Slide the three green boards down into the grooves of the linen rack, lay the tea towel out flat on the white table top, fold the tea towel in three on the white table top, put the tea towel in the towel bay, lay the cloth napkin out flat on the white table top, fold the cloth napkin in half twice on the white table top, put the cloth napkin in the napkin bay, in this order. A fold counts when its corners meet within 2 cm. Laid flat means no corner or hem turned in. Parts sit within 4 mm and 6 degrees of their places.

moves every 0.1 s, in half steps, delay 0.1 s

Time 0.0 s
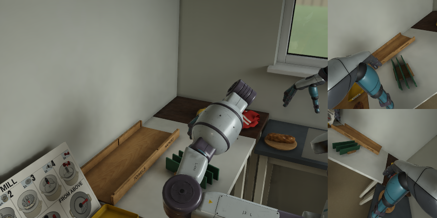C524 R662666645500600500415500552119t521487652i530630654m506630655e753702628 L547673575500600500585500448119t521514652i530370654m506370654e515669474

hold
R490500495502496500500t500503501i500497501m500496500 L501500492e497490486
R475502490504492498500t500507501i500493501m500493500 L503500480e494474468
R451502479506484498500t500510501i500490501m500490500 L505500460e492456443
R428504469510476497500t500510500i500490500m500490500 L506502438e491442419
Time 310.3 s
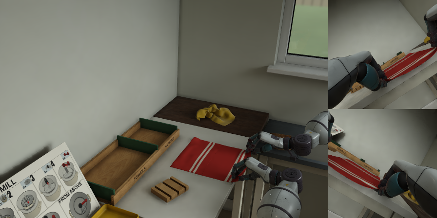C524 R611732655435571528435429528000t521547655i530564655m505561656e759680689 L584732598441570539559571461000t521456654i530438655m505438655e581732465

Ri499486495
Ri499486495
hold
Rt502520493
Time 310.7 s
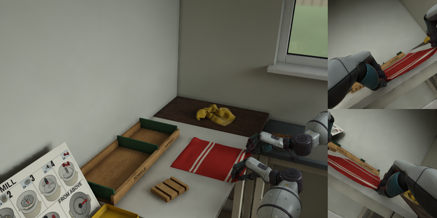C524 R611732655435571528435430528000t521548655i530563655m506562655e759680689 L584732598441570539559571461000t521455654i530438655m505438655e581732465

hold
R502500498 L502500498498500498500
R506498496498500496500 L506498496496500494500e496488504
R512494495495500490500 L512494495493502489500
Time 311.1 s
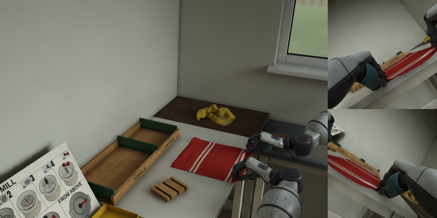C524 R611732654435571528435430528000t520548654i530563655m506562655e759680689 L585732598441571538560570461000t521455654i530438655m505438655e581732465

R517490493491500483500 L517490491489502485500
R523490491490500477500 L523488490487502481500
R525488490490500475500 L525488488485502479500
R527488488490500475500 L525488488485502479500
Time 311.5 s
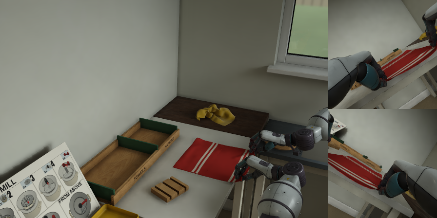C524 R615730653445580523427440532000t520549654i530563655m506562655e762678689 L589730596450580534566560455000t521455654i530438655m505438655e580729466

R525490488490500475500 L525490486485502479500e489480517
R525490488490500475500 L527490488483502479500
R525492488490500475500 L527490488483502479500
R527490488490500475500 L527490490484502477500
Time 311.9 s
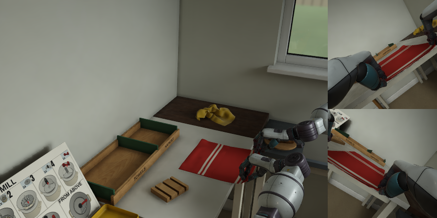C524 R622729650461591517417458536000t519549654i530563655m506563655e765674688 L595729593465590525574543448000t521455654i530438655m505438655e577725471

R527492488490500475500 L527492488484500477500
R527490488490500475500 L527492488484500477500
R525492488490500475500 L527494488483500479500e496486528
R523494488490500477500 L525494490485500481500
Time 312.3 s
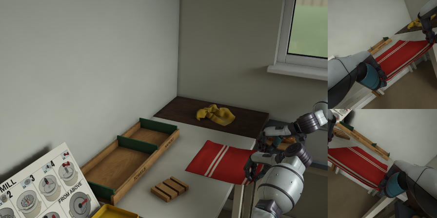C524 R627728647475596511412472538000t519549654i530563655m506563655e766671687 L601728591478596516578527444000t521455654i530438655m505438655e577725475

R521496487489500479500 L523494490487498483500e493476520
R519496491491500481500e494494500 L519498491489498485500e491472513
R514496495495500488500 L512496495491500489500e489468507
R508500497497500492500 L508498497495500492500
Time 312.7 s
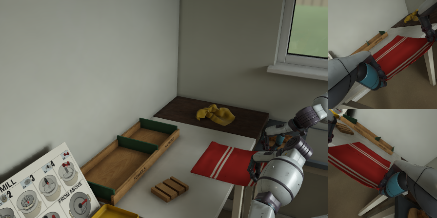C524 R632727645488599505409487539000t519549654i530563655m506563655e765668687 L606727588489599508581514443000t521455654i530438655m505438655e576720479

hold
hold
Le496492498
hold
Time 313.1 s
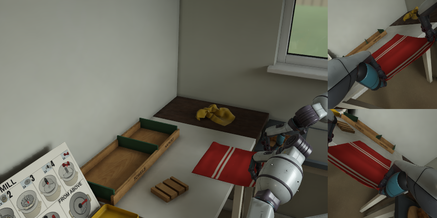C524 R633727645490599504409490539000t519549654i530563655m506563655e765668687 L607727588491599506581511443000t521455654i530438655m505438655e575718479

hold
hold
hold
R498490502 L496492502e496486500
R494480504 L492480503e490466499
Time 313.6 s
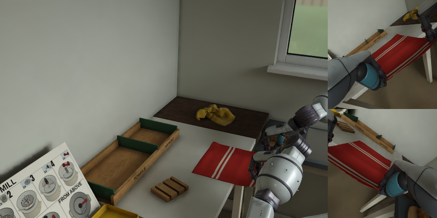C524 R633726645490599504409490539000t519549654i530563655m506563655e765668687 L606727588491599507581511443000t521455654i530438655m505438655e574717479

R485466507 L485466507e486442497
R479458511 L479456511e484426493
R471452514500500498500 L471450514e483406489
R465452518 L465450518498500498500e485402485
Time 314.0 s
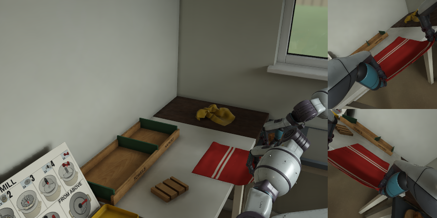C524 R629718647490599504409490539000t519549654i530563655m506563655e762664687 L602719590491599506581511443000t521455654i530438655m505438655e571702478

R458454521500500496500 L459454519498500496500
R454458523498500496500 L454458523498500496500e496458498
R452468523496500494500 L450470523496500494500
R448472527496500494500 L446472524496500494500
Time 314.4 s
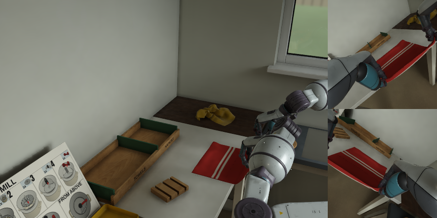C524 R621711650493600503408493539000t519550654i530563655m506563655e756658687 L595711593493600504582508443000t521455654i530438655m505438655e570693477

R444478526497500492500 L444476526495500492500
R442482526497500492500 L442482526495500492500
R440490528497500490500e438478496 L442490528495500492500e499488514
R440496530497500490500 L440496530495500492500
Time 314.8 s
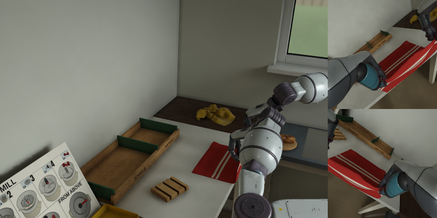C524 R610706655499600500408499539000t519550654i530563655m506563655e745652687 L584707598500600500582500443000t521455654i530438655m505438655e570690480

R440504530495500488500 L440502530493500489500
R440506528495500488500 L440506530493500487500
R442514528495500486500 L442514528493500487500
R444518526495500486500e426496491 L444518526491500487500e502498526
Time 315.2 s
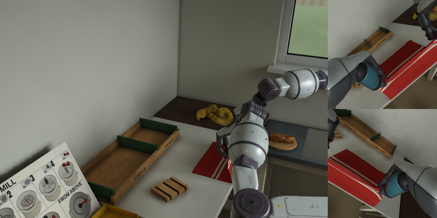C524 R598707661509600496408510539000t519550654i530563655m506563656e731647685 L572707604508600495582490443000t521455654i530438655m505438655e570689484

R446526526493500485500 L446526526491500487500
R448534527493500485500 L448530525491500487500
R450538527493502485500 L450538525491500487500
R450538523495500484500 L452538525491500487500
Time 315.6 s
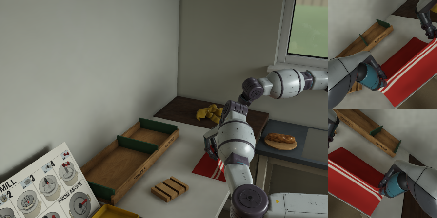C524 R588713666520598491410522538000t519550654i530563655m506563656e716647683 L562713609518598488580478444000t521455654i530438655m505438655e570689490

R450540521495500484500 L452542523491500487500
R452540521493500483500 L452542523491500485500e507502541
R459538519493500485500 L456538521491500487500
R465532516495500488500 L465532518493500489500
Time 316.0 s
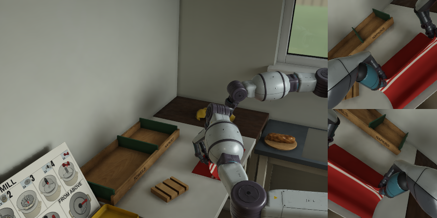C524 R578721670532594486414535537000t519550654i530563655m506563656e700649679 L552721613528594481577466446000t521455654i530438655m505438655e571691498

R475524512499500492500e457518487 L477524512494500494500
R483516509498500494500 L483516507496500496500
L494508504
R498500502
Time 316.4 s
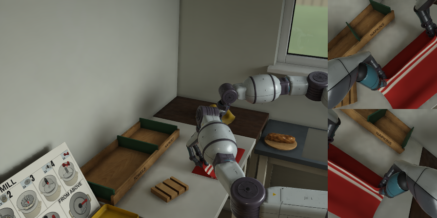C524 R574726672537591484416541536000t519550654i530563655m506564656e691653676 L548726615533591477574459447000t521455654i530438655m505438655e573692505

hold
hold
hold
L498502500
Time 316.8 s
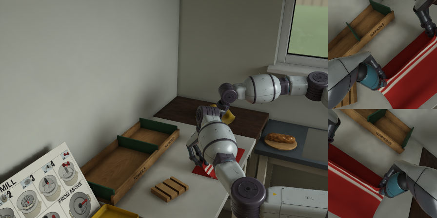C524 R574725672537591484416540536000t519550654i530563655m506564656e690653676 L548725615533592477575460447000t521455654i530438655m505438655e573692505

hold
R500500500 L498500500
hold
hold
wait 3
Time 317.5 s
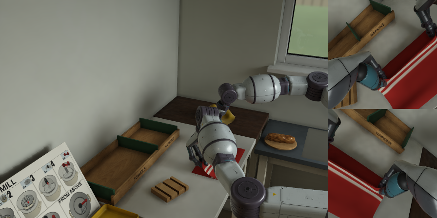C524 R574725672537591484416540536000t519550654i530563655m506564656e690653676 L547726615533592477575460447000t521455654i530438655m505438655e573692505

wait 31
R496504502498500498500 L496504502498500498500
R492506503498500496500 L492508503496500496500
R485512507497500492500 L485514507494500494500
R483514509497500492500 L483516509494500494500
R485514507498500494500 L485514509496500494500
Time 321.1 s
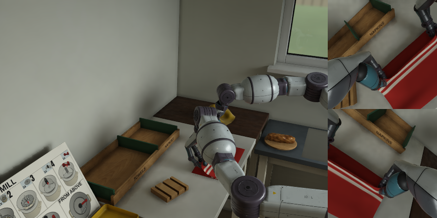C524 R572727673540590483417543535000t519550654i530563655m506564656e687654675 L546727616535590475574457448000t521455654i530438655m505438655e573692507

R490510505498500496500 L492510505498500496500
L496504502
hold
hold
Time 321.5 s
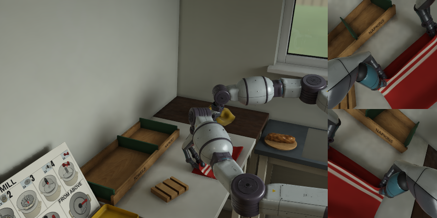C524 R570729674543588481419547534000t519550654i530563655m506564656e682655673 L544729617539588474572453449000t521455654i530438655m505438655e574693511

hold
hold
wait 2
L500498500
hold
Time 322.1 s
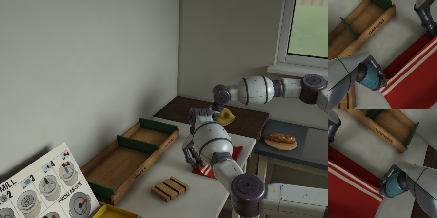C524 R570729674543588481419547535000t519550654i530563655m506564656e683655673 L544729617538589474572454449000t521455654i530438655m505438655e574693510

hold
L500500500498500500500
hold
hold
Rt503515495i499491497m500495497 Lt502484495i499509497m501503498
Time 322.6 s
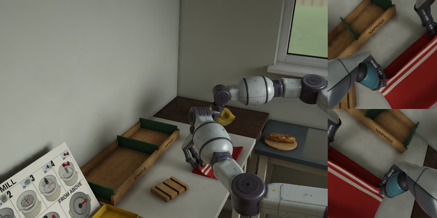C524 R570729674543588481419547535000t519550654i530563655m506564656e683655673 L544729617538588473572453449000t521455654i530438655m505438655e574692511

Rt503502498i500505501m500505499 Lt501495497i500497500m501493499
Rt502487499i500515500m500515499 Lt501509499i500485501m501484500
Rt503482500i500515499 L502498500t501513499i500479500m500479501
Rt501483500i500517498m500514499 Lt500514500i500481499m500486500
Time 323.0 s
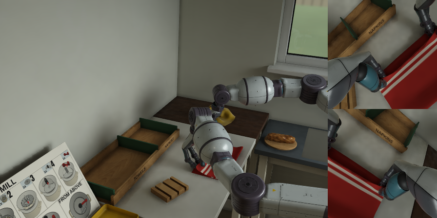C524 R570729674543588481419547535015t521540653i530574655m506576655e683655673 L544729617538588473572453449017t522461653i530426656m506423655e574692511

Rt500492500i500510499m500508500 Lt500507500i500490499m500493500
Ri500505500
Lm500499500
hold
hold
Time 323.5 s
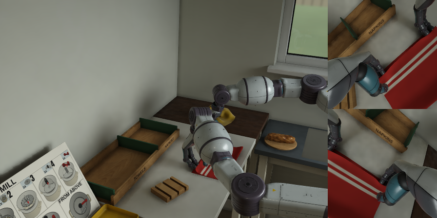C524 R570729674543588481419547535032t521532653i530584654m506584655e683655673 L544729617538588473572453449032t521468653i530416655m506416655e574692511

R500498500
L500498500
R500496500
R498496500 L498496500
R498496502 L498496502
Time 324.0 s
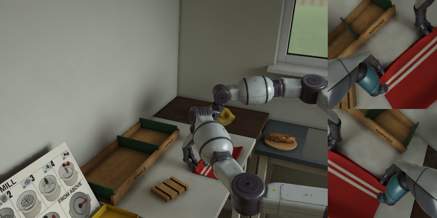C524 R570728674543588481419547535032t521532653i530584654m506584655e683655673 L544728617538588473572453449032t521468653i530416655m506416655e574692511

R496496502 L496496502502500502500
R494496504502500502500 L494496504
R492496503502500504500 L490494503502500504500
R488494505504500506500 L487492507504500504500e500488498
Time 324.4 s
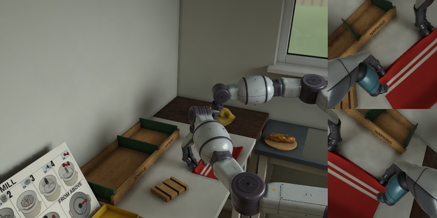C524 R569727674542589482418545535032t521532653i530584654m506584655e682655672 L543727618537589474573455449032t522468653i530416655m506416655e574691511

R485492509503500508500 L485492507505500508500
R483488509505500510500 L483488507507500511500
R483482509505500512500 L483484507509500511500
R486474505507500515500 L485474507511500513500
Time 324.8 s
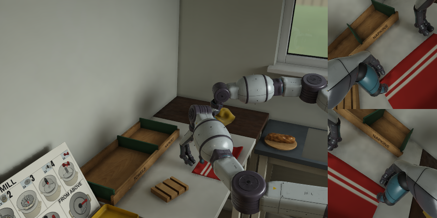C524 R565725676536592485415539536032t521532653i530584654m506584655e683654672 L539725620531592478576462447032t522468653i530416655m506416655e574689510

R490466503507500517500 L490466503511500515500
R496468502507500515500 L496468500509500513500
hold
L500496502
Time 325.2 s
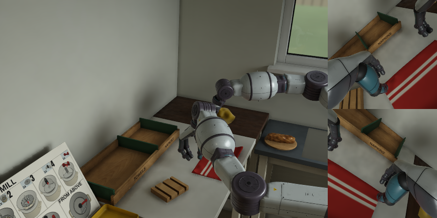C524 R564719677527596489412530537032t521532653i530584654m506584655e686651674 L538720620524596483578471445032t522468653i530416655m506416655e573688507

hold
L498502502
R500498500500500502500t500499500i500502500m500502500 Lt500501500i500498500m500498500
R502496498502500506500t500495500i500505500m500505500 L504498498504500504500t500505500i500495500m500495500
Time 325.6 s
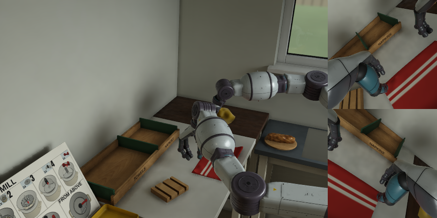C524 R563720677527596489412529538032t521532653i530584654m506584655e687651674 L537720620524596483578471445032t522468653i530416655m506416655e573688507

R504498496505500510500t500492500i500508500m500508500 L506500500507500511500t500508500i500492500m500492500
R508500495509500519500t500490500i500510500m500510500e543502521 L510500499511498517500t500510500i500490500m500490500
R511500493510500525500t500489500i500510500m500511500 L514502497515498521500t500511500i500489500m500489500
R517500489512500529500t500489500i500511500m500511500 L520502493518500525500t500511500i500489500m500489500
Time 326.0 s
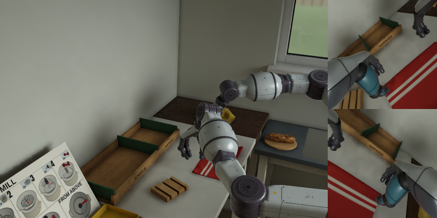C524 R564720676518598493410519539051t521523653i530594655m506594655e691650676 L538720621516598489581481444051t521478653i530406655m506406655e572689503

R523502486512500531500t500490500i500509500m500509500 L525504492520500527500t500509500i500491500m500491500
R525504484514500533500 L527504490520500527500t500506500i500495500m500495500
R529506484514500531500 L529506488520500527500e494520445
R531508482512500531500 L533506486520498527500
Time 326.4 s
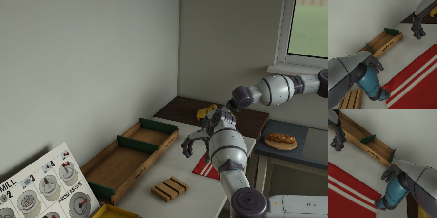C524 R568720674496600502408495539072t521512653i530604655m506604655e705650681 L542720619496600502582505443072t521488653i530396655m506395655e571694492

R535512480512500531500 L535508482520498527500
R542514479514500531500 L544514479518500527500
R548518477512500529500 L546518475518500525500
R537522484509500523500 L535522480515500519500e504528464
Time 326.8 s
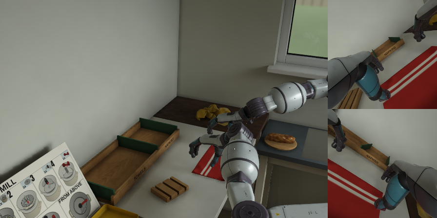C524 R576722670472595512412470538073t521511653i530605654m506605655e723657687 L551722616474595518578531447073t521489653i530395655m506395655e571701479

R521526491505500514500 L521526489509500513500
R506526498504500506500 L506526498
R500524500 L500524500
R500514502500500500500 L498514500
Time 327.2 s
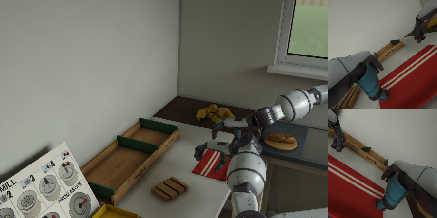C524 R578726669465593515415462537073t521511653i530605654m506605655e727662688 L553726615469592522576538448073t521489653i530395655m506395655e571705476

R502510500 L502510498
R508504499 L506506496
R512502495 L510502495
R521500491e520510503 L521502491
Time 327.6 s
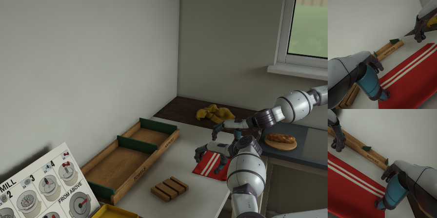C524 R579728668465593515415462536073t521512653i530605654m506605655e727663689 L554728614469593521577538448072t521488653i530395655m506395655e572706476

R527502486 L529502488e501498492
R533502482 L533500484
R535500482t501498500 L533498482
R535502482 L535502482
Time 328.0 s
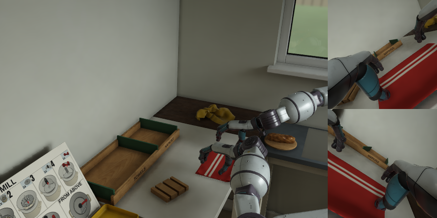C524 R586728665465593515415462537072t521512653i530605654m506605655e733664689 L560728611469593521577538448072t521488653i530395655m506395655e572706474

R533500484 L535500484
R531502486 L531502486e498498496
R527502486 L529500488t500502500
R521500489 L521500489
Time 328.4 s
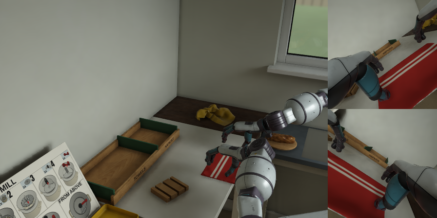C524 R591728662465593515415462537072t522512653i530605654m506605655e737665690 L566728609469592521577538448072t521487653i530395655m506395655e572707473

R512500495t500498501 L515500493
R506500498
Rt499498500 Lt501502500
hold
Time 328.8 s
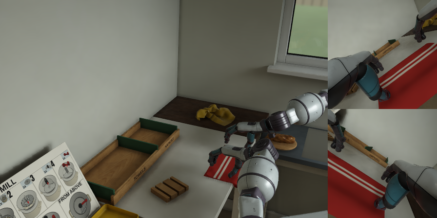C524 R594728661466593515415462537073t522512654i530605654m506605655e740665690 L569728607469593521577538448073t521488653i530395655m506395655e572707472

R500502500
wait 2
R502502498 L504502500
R504504496 L506504498
R508502497 L508504497
R510502497 L510504495t500502500
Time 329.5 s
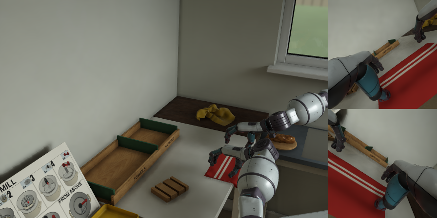C524 R594728661466593515415463537073t521512653i530605654m506605655e740665690 L569728607469593521577538448073t522488653i530395655m506395655e572707473

R510502497 L510502497
R508502497 L508502497
R504496498t501497500 L504496498
R502488500 L502488498
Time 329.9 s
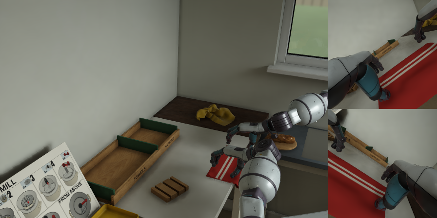C524 R596728660466593515415463537072t521512653i530605654m506605655e742666690 L571728606469593521577538448072t522488653i530395655m506395655e572707472

R504474498 L504474498e498482504
R510464495500500502500t500501500e516498499 L510464495t499500500
R521464487504500506500 L521464489504500506500t500499500
R533476482505500512500 L533476484507500511500
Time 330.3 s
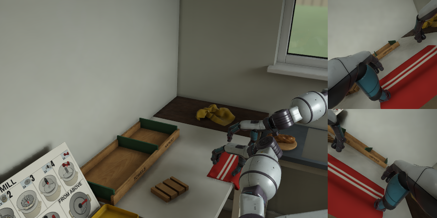C524 R597723660465593515415462537075t522510653i530605654m506605655e743665690 L572724606469593521577538448074t521490653i530395655m506395655e572704473

R544486479507500518500 L544486479511498517500
R550490477509500521500 L550490475513498519500e500510494
R554496478510500523500 L552496473513498521500
R552502477510500523500 L548502473515498521500
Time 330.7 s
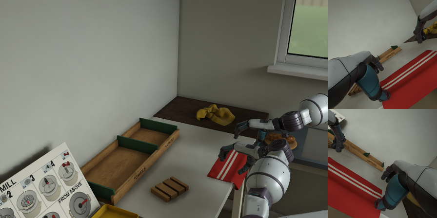C524 R605719656455587519420451535074t522511653i530605654m506605655e753669689 L580719602460587527572549451074t521489653i530395655m506395655e572705471

R550516477510500523500 L548516473515498521500e506528496
R548528477510500523500 L546528475513498521500
R539542481509500523500 L537540480513498521500
R529548486509500519500 L527548486511500517500e512542495
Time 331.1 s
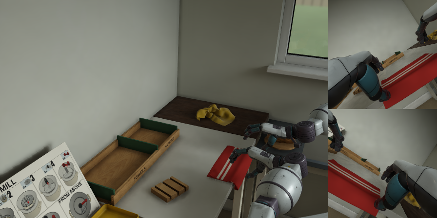C524 R615721652442577525429437531074t522511653i530605654m506605655e764677688 L589721597447577535565564458074t521489653i530395655m506395655e573711470

R515558493505498512500 L515560493507500511500
R504562496 L504562498e511532493
R500554500 L500554500
R500538502 L498536500
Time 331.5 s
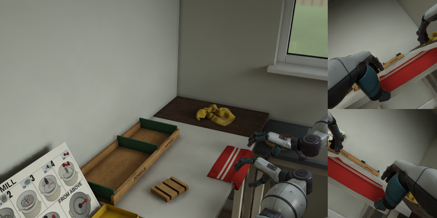C524 R618733650434570527435429527074t522511653i530605654m506605655e765683688 L593733596441570539559571462074t521489653i530395655m506395655e576720469

R500520500
R500506500 L500504500
hold
hold
